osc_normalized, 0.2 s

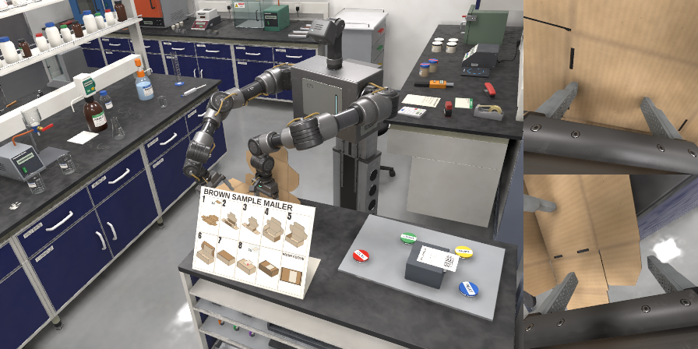R 579 -189 909, -39 24 -89, 92 2 -40, 110. L 481 -10 906, 0 0 -100, 3 -100 0, 99. Base. Camera 1415 1117 1995, -53 -65 -54, -73 68 -9

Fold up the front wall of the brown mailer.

[0.000, 0.000, 0.000, 0.000, 0.000, 0.000, -1.00, 0.001, 0.000, -0.027, 0.000, 0.000, 0.000, -0.80, 0.000, 0.000, 0.000]
